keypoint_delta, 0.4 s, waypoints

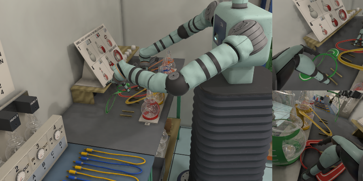R 45 763 1515, 35 91 -20, -58 4 -81, 81, tips 13 -11 103, 18 88 105, 4 132 82. L -97 613 1189, 31 89 35, 80 -5 -60, 81, tips 10 -1 106, 23 -79 107, 4 -129 85. Base. Camera 1596, -2 47 88, 100 5 0

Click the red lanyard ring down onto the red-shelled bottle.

R500519499500501500500501500t500501500i500501500m500500500 L500500500497500502504500497t501492501i499505501 B500500500
